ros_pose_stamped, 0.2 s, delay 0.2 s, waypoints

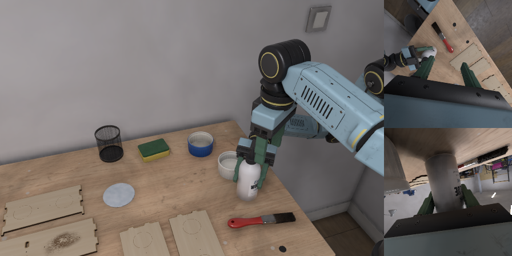R 386 -252 71, 60 71 -38, -77 64 0, 58. L 407 -152 273, 0 0 -100, 84 55 0, 66. Camera 731 309 727, -25 -77 -59, -95 31 0
right_pose: {position: {x: 0.3860, y: -0.2521, z: 0.0709}, orientation: {x: -0.351, y: 0.752, z: 0.235, w: 0.506}}
right_gripper: {position: 0.0585}
left_pose: {position: {x: 0.4072, y: -0.1516, z: 0.2734}, orientation: {x: -0.474, y: -0.880, z: -0.001, w: 0.001}}
left_gripper: {position: 0.0660}

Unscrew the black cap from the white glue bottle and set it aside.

right_pose: {position: {x: 0.3860, y: -0.2521, z: 0.1129}, orientation: {x: -0.350, y: 0.753, z: 0.233, w: 0.506}}
right_gripper: {position: 0.0526}
left_pose: {position: {x: 0.4068, y: -0.1508, z: 0.2738}, orientation: {x: -0.478, y: -0.879, z: -0.001, w: 0.001}}
